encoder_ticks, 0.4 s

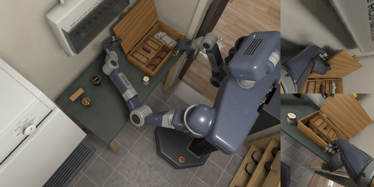R joints 30 6 -29 138 6 -109 -2, 354 -195 972, -5 -1 -100, 100 8 -5, 52, tips 15 14 124, 21 80 125, 4 80 125, -12 81 122, -28 83 109. L joints 14 55 -40 52 84 -46 49, 698 -13 1045, 1 -99 -13, -91 -6 40, 14, tips 15 -32 124, 21 -61 125, 4 -61 125, -13 -61 122, -27 -63 109. Torso joints 611. Base. Camera 156 540 2120, 20 -31 -93, -79 -61 3
2394,2120,1720,3617,2120,806,2028,52,15,14,124,21,80,125,4,80,125,-12,81,122,-28,83,109,2211,2671,1592,2639,3003,1527,2604,14,15,-32,124,21,-61,125,4,-61,125,-13,-61,122,-27,-63,109,611,0,0,2048

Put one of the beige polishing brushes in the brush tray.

2394,2119,1719,3617,2120,806,2028,52,15,13,124,21,80,125,4,80,125,-13,81,122,-28,83,109,2215,2658,1598,2655,3009,1532,2573,21,15,-29,124,21,-65,125,4,-64,125,-13,-66,122,-27,-67,109,611,0,0,2048
